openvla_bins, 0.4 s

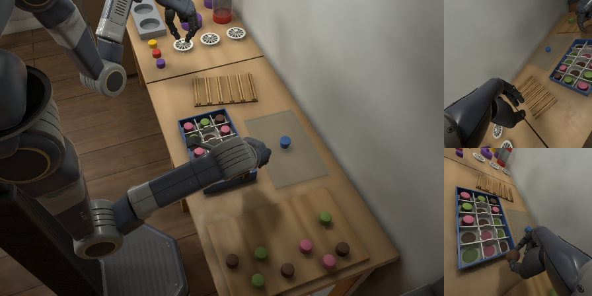R 57 52 919, 1 59 81, 42 -74 53, 13, tips 15 27 124, 15 67 125, 6 44 71, -9 40 63, -21 39 58. L -114 -325 1062, 0 61 79, -100 -4 3, 13, tips 15 -33 124, 24 -61 126, 6 -61 126, -10 -40 66, -22 -39 59. Base. Camera 852, 0 -61 -79

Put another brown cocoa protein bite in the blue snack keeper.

90 69 170 128 128 128 26 128 128 128 128 128 128 128 128 128 128 128 128 128 128 128 128 128 128 128 128 128 35 128 128 128 128 128 128 128 128 128 128 128 128 128 128 128 128 128 128
